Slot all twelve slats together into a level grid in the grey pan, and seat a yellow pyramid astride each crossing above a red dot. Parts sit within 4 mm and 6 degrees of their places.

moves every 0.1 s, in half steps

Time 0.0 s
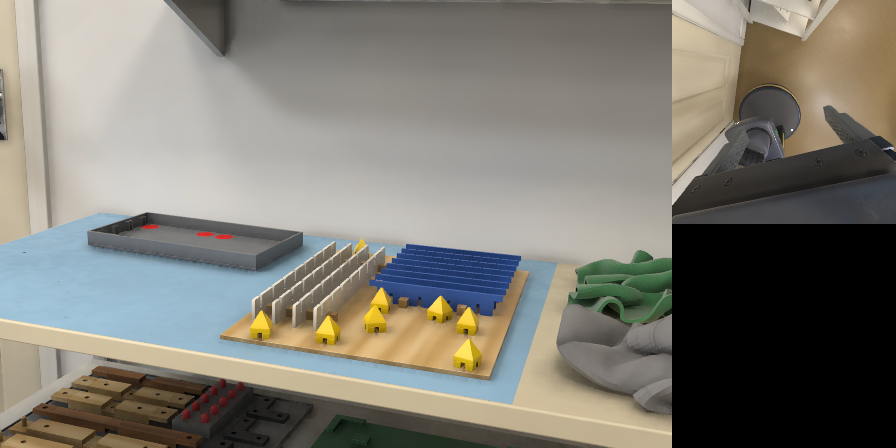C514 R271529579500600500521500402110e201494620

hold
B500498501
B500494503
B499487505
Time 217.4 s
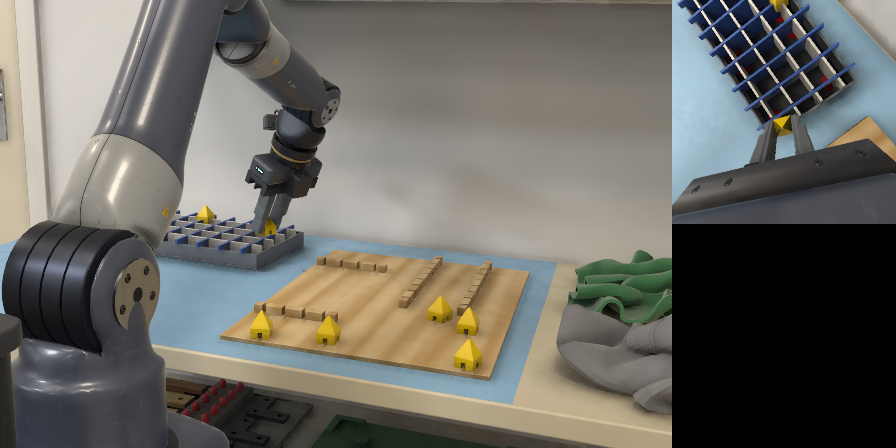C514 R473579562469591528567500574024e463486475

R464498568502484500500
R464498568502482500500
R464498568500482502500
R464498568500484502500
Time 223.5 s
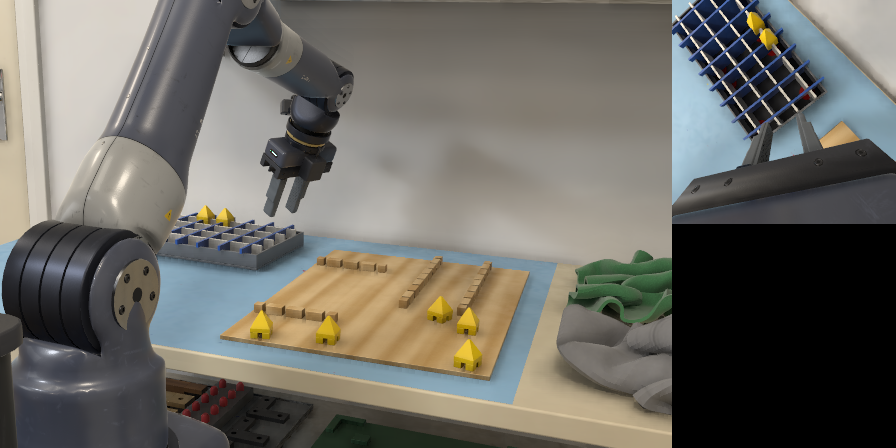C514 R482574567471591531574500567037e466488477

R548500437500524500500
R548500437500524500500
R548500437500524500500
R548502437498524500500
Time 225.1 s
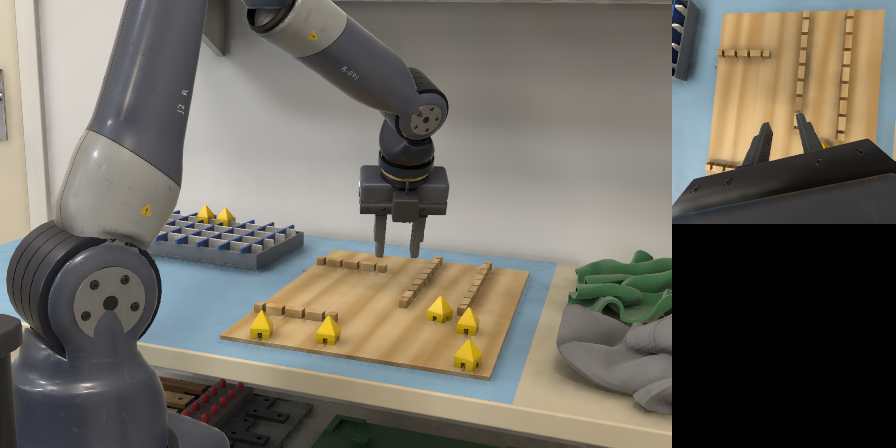C514 R524575512500591542600500499037e468474445

R548500435500524500500
R548500433500526500500
R548500435500524500500
R546502437500524500500
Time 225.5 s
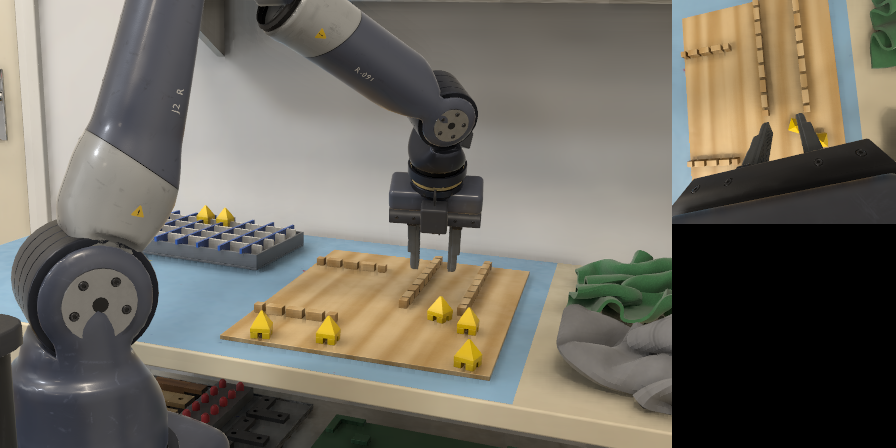C514 R535575498508590542598501481037e469474441

R545502442498522498500
R536504453498520498500
R527510465500516500500
R514520479500508500500
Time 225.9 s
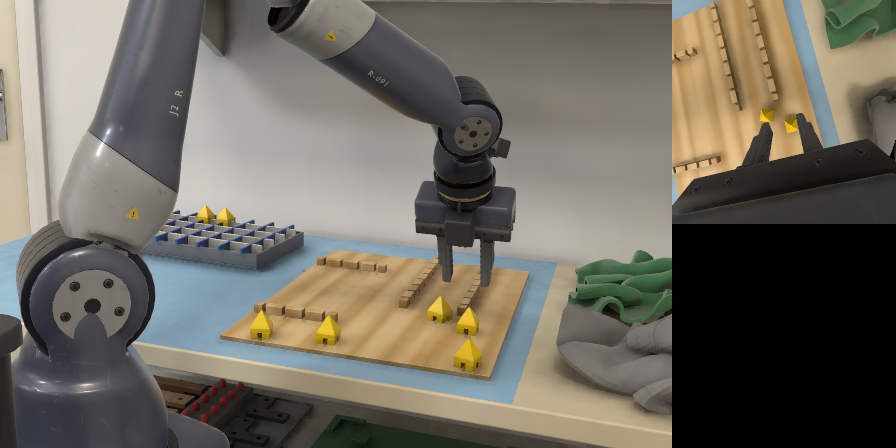C514 R544577487514590540594500466037e472474438

R505528488
R501526494
R500520498
hold
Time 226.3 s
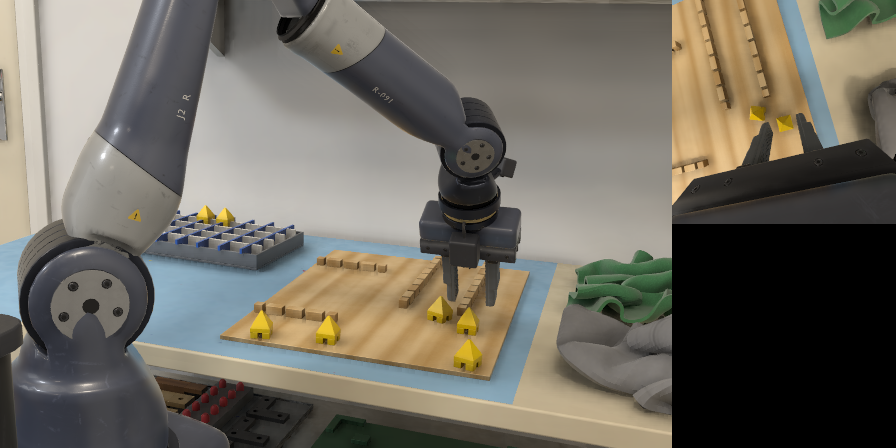C514 R544582486515591540594500465037e475475439

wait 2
R500500500
hold
R498502502
hold
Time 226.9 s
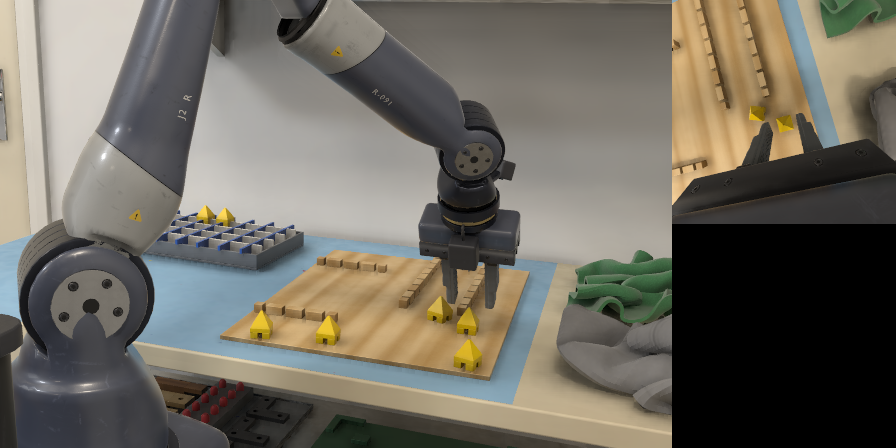C514 R544583486515591540594500465037e475476439

hold
hold
R500506500
R500514502
R498520502
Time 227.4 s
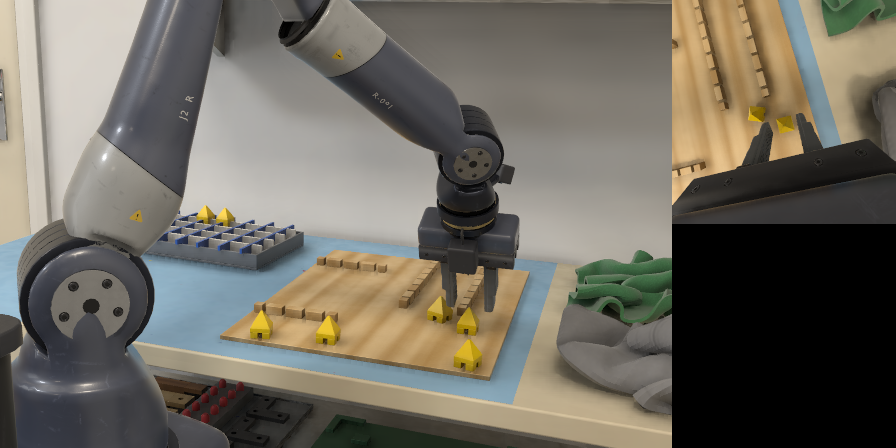C514 R544584486515591540594500465037e476476439

R496522500
R498520498
R500518498
R500516500
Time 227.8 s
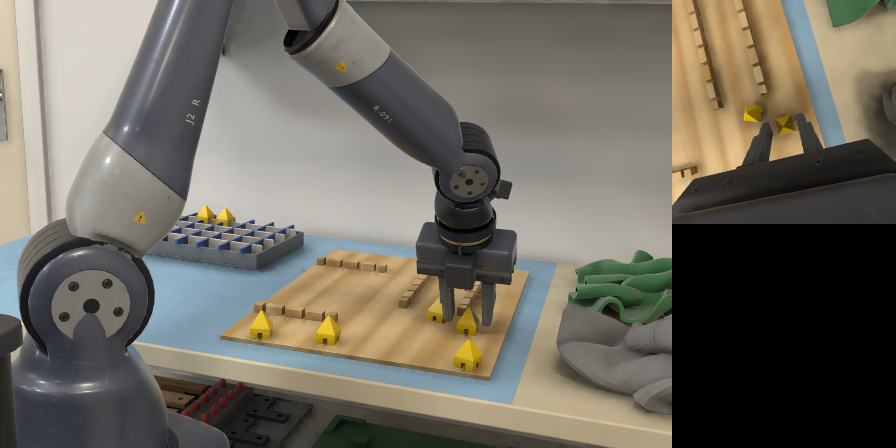C514 R544589486515591540594500465037e479477441

R498512500
R498506500
hold
hold
R500498498500500500479
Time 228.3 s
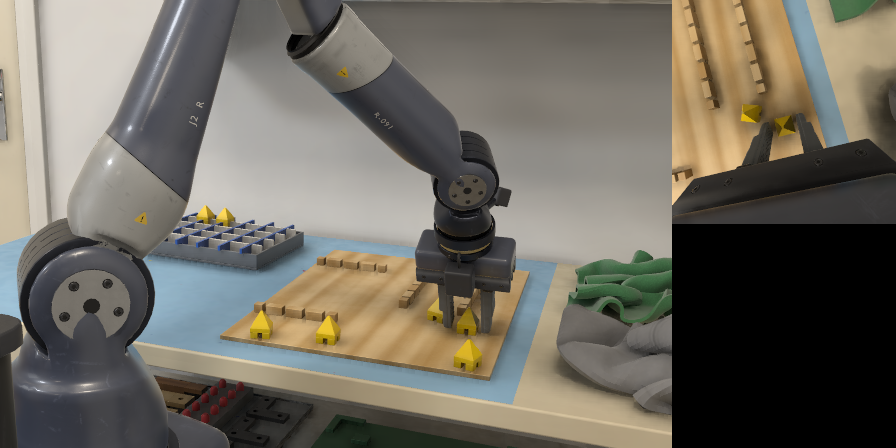C514 R544591486515591540594500465037e480478441

hold
hold
hold
hold
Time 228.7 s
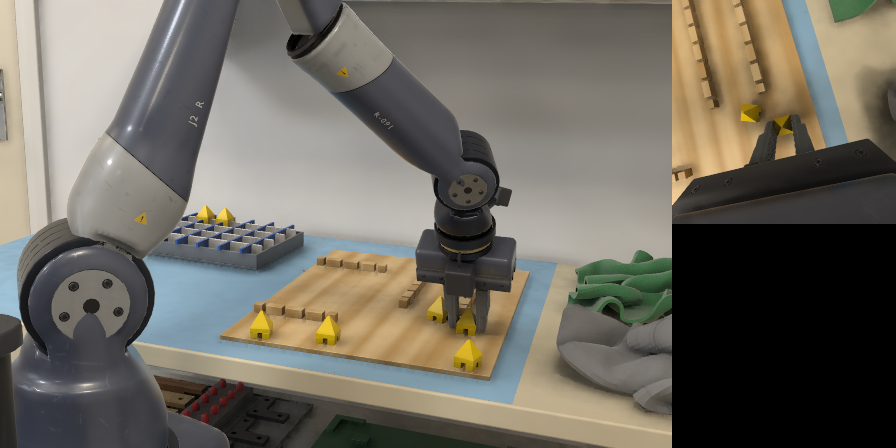C514 R544591486515591540594500465024e480478441

hold
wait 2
R500490500
R500478500
R500468500
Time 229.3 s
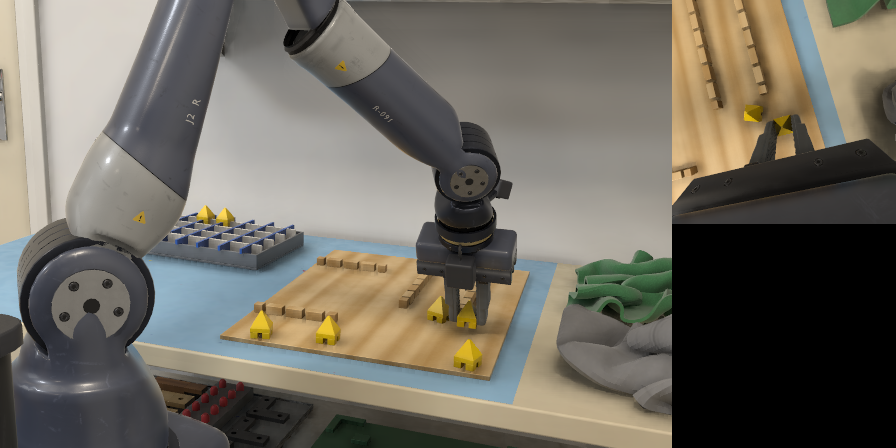C514 R544587486515591540594500465024e478477440

R500462500
R498460500
R494464505
R486472521
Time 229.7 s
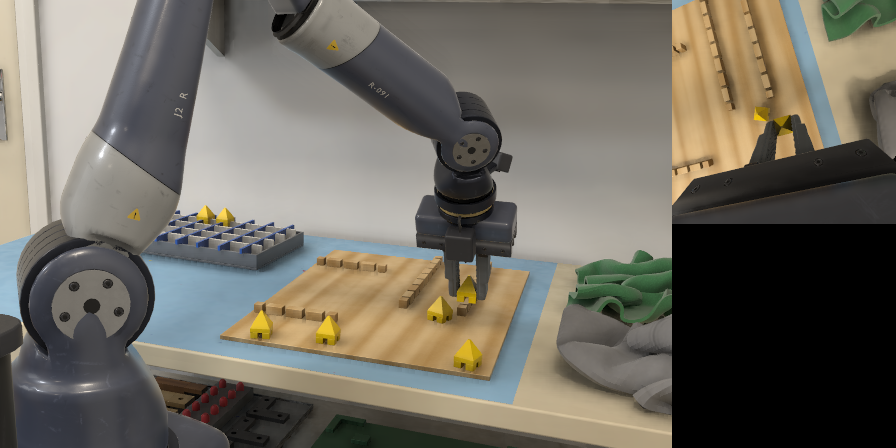C514 R543579487515591540594500465024e473475439

R477482538500502500500
R469490553
R461496562
R458500566
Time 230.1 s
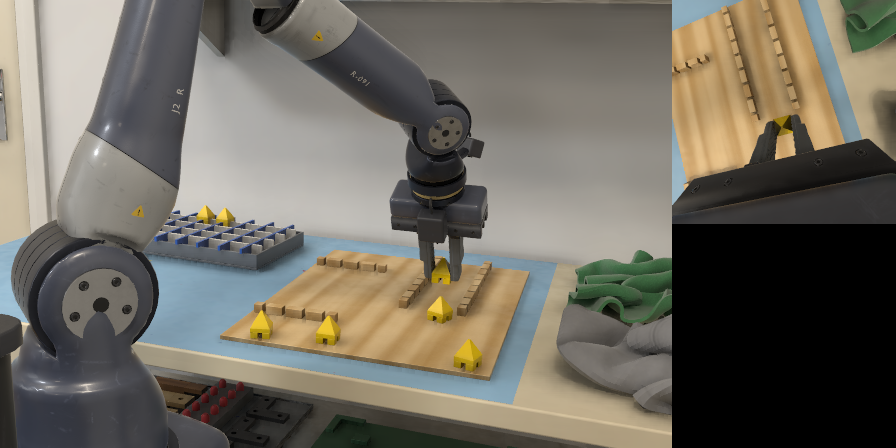C514 R537578498515591539593500464024e469474441

R458502568
R460502568
R458502568500502500500
R456500568
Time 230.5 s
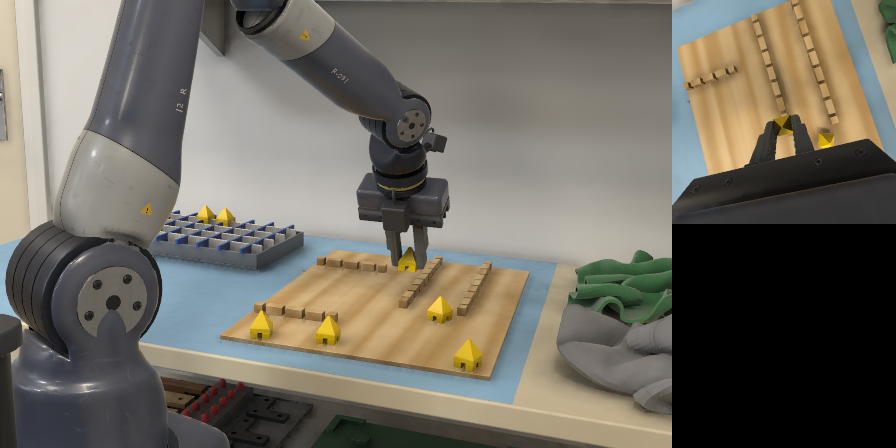C514 R526578515516591539593500463024e467474447

R454498568
R456498566
R458498564502502502500
R458498566
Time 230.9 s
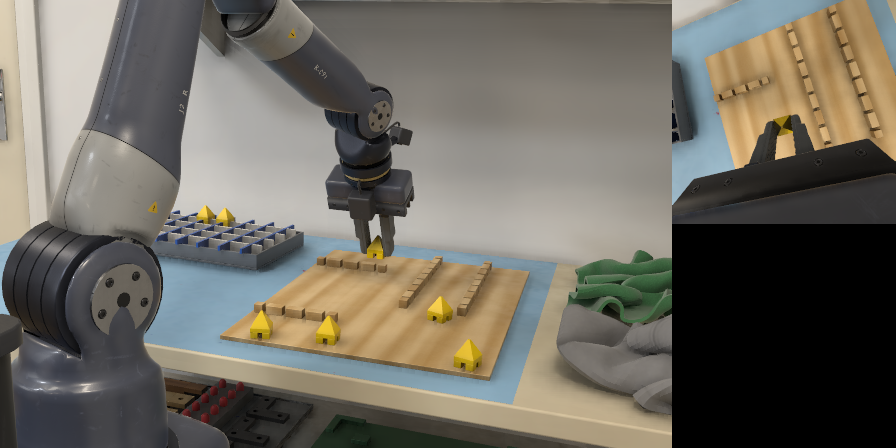C514 R517578529516591539593500462024e464475453

R460496566
R462496568500500500500
R462498566
R460498566
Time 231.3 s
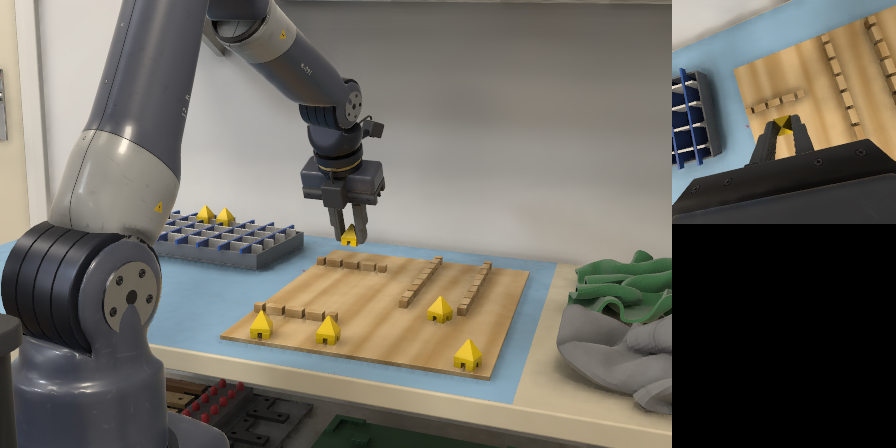C514 R508578545516591539592500462024e463478460

R458500566502502500500
R458502566
R458500566
R460498566
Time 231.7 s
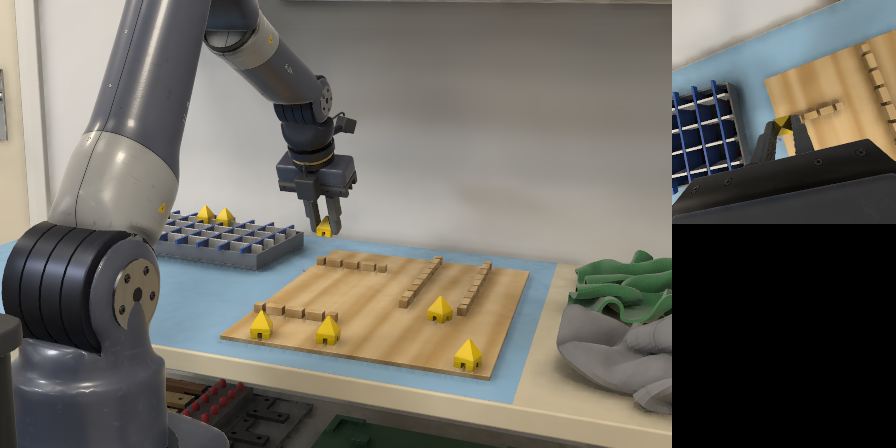C514 R498578559516591539592500461024e461481469

R460496566500500500500
R458498566500502500500
R458498566
R460498564
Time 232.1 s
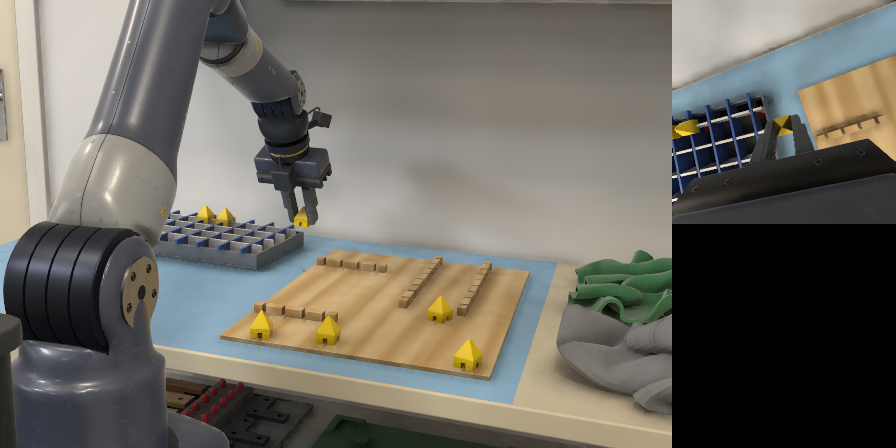C514 R489578574517591538592500460024e458486478

R461498562
R467498553
R474500541
R484508524
